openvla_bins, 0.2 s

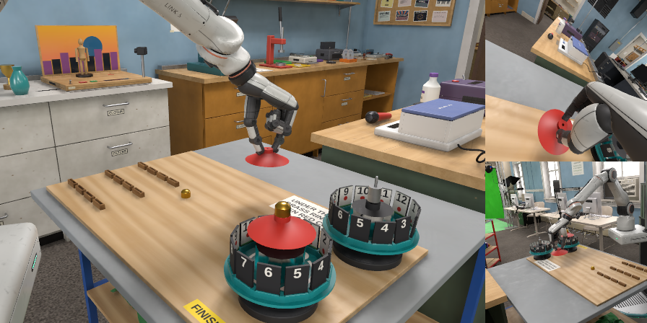R 65 -39 989, 0 94 34, 92 -14 38, 10, tips 21 44 176, 22 86 178, 9 64 90, -14 61 79, -31 59 72. Base. Camera 465, 2 -94 -34

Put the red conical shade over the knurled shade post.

152 129 98 128 118 125 0 128 128 128 128 128 128 128 128 128 128 128 128 128 128 128 128 128 128
